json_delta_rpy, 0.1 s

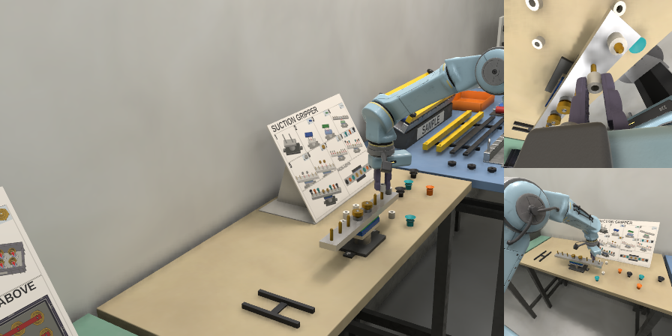R 625 -123 123, 1 0 -100, -70 -71 -1, 15. Base. Camera 28 1241 715, 56 -76 -34, -81 -58 -5

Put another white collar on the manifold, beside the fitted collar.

{"arm": {"position": {"x": 0.2, "y": 0.0, "z": -2.6}, "grip": 0.00}}
